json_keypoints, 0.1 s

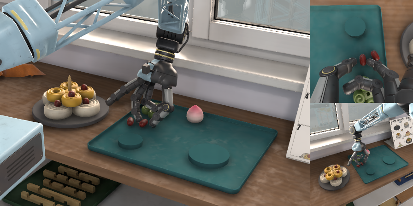R 729 -114 31, -44 11 -89, 23 97 0, 26, tips 0 -25 175, 30 125 156, 0 24 178, -30 -25 119. Camera -548 -597 716, 85 31 -42, 35 -94 2
{"arm": {"points": [782.3, -126.5, 137.5, 723.9, -136.3, 30.6, 734.5, -91.3, 30.7], "thumb": [0.0, -25.1, 175.4], "index": [30.3, 124.8, 156.4], "middle": [0.0, 24.5, 178.1], "ring": [-30.3, -25.3, 119.0]}}

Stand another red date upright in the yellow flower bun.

{"arm": {"points": [782.1, -126.3, 138.0, 723.7, -136.2, 31.1, 734.4, -90.9, 31.2], "thumb": [0.0, -24.9, 175.4], "index": [30.3, 125.2, 156.0], "middle": [0.0, 24.3, 178.1], "ring": [-30.3, -25.3, 118.9]}}
